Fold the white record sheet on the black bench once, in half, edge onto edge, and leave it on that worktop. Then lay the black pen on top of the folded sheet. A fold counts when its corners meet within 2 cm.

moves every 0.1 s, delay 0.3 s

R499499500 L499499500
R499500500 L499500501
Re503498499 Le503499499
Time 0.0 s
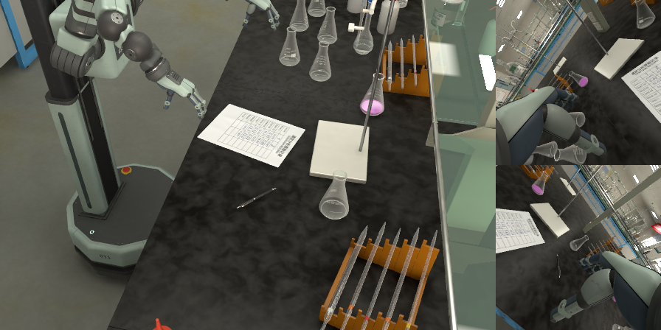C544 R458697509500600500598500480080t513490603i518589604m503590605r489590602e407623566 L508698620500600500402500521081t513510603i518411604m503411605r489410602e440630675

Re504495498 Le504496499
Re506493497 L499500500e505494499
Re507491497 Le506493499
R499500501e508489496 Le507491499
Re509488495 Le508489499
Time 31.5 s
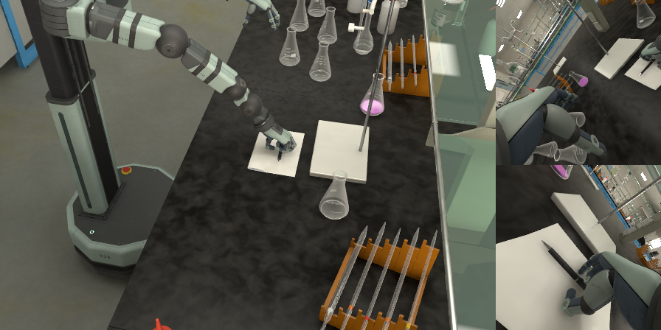C544 R526767547500600500598500480020t514516590i514561591m505536559r492534552e446673553 L508698620499600500402499521081t513510603i518411604m503411605r489410602e453609673

R498485500
R498477500
R495463500
R488447499
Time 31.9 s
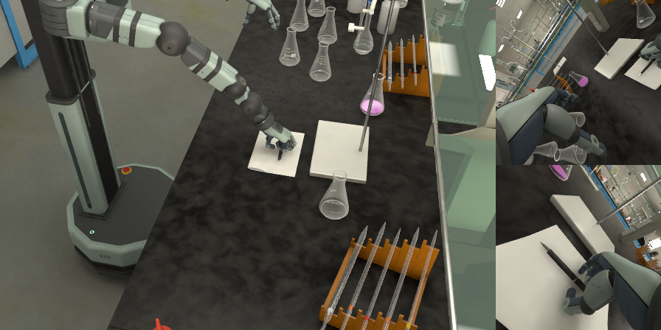C544 R526765547500600500598500480019t514517590i514561591m505536562r492534555e447671553 L508698620499600500402499521081t513510603i518411604m503411605r489410602e452609673

R475441499
R460446499
R448457498
R441468497
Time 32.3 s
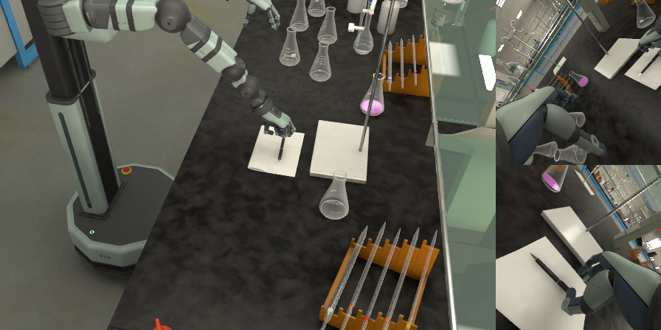C544 R523748546501600500598499480018t514517590i514561591m505536562r492534555e448653552 L509698620499600500402499521081t513510603i518411604m503411605r489410602e452609673

R450479498
R474491499
R493499500
hold
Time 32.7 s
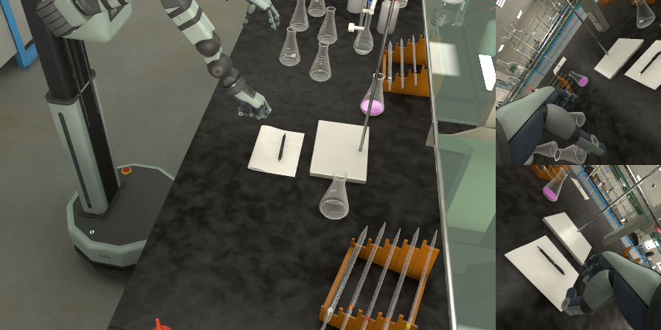C544 R502731545501600500598499479018t514517590i514561591m505536562r492534555e441625550 L508698620499600500402499521081t513510603i518411604m503411605r489410602e452609673

hold
R498499500
hold
hold
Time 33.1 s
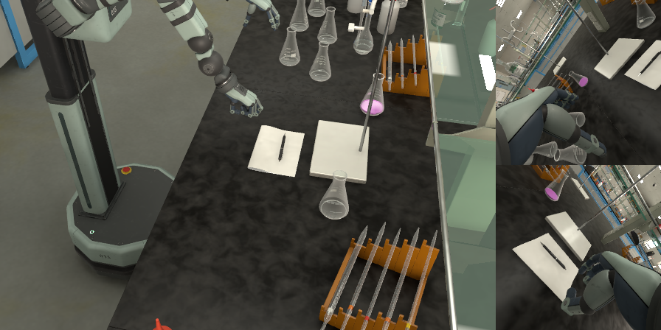C544 R499731545500600500598500479019t514517590i514561591m505536562r492534555e439621549 L509698620499600500402499521081t513510603i518411604m503411605r489410602e453609673

hold
hold
hold
hold
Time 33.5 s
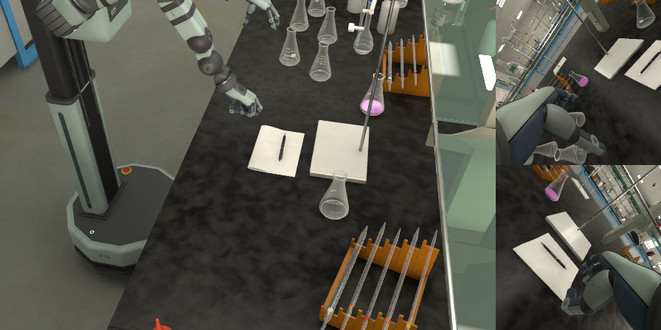C544 R498730545500600500598500479019t514517590i514561591m505536562r492534555e439621549 L508698620499600500402499521081t513510603i518411604m503411605r489410602e453609673

hold
hold
hold
hold
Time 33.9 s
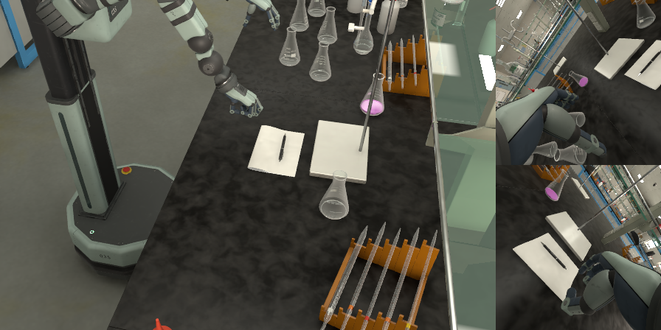C544 R498730545500600500598500479019t514517590i514561591m505536562r492534555e439621549 L508698620499600500402499521081t513510603i518411604m503411605r489410602e453609673

hold
hold
hold
hold
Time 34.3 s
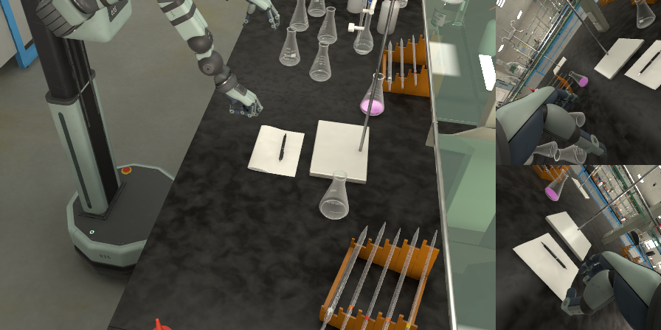C544 R498730545500600500598500479019t514517590i514561591m505536562r492534555e439621549 L508698620499600500402499521081t513510603i518411604m503411605r489410602e453609673

hold
hold
hold
hold
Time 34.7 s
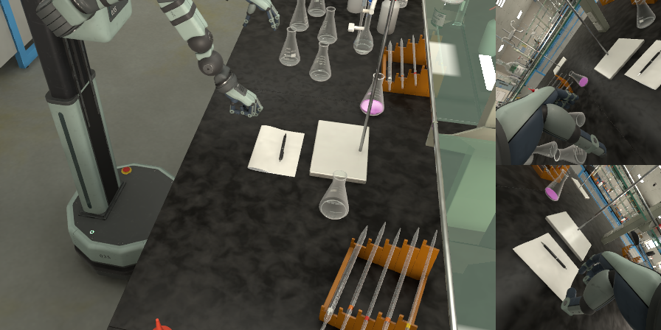C544 R498730545500600500598500479019t514517590i514561591m505536562r492534555e439621549 L508698620499600500402499521081t513510603i518411604m503411605r489410602e453609673

done
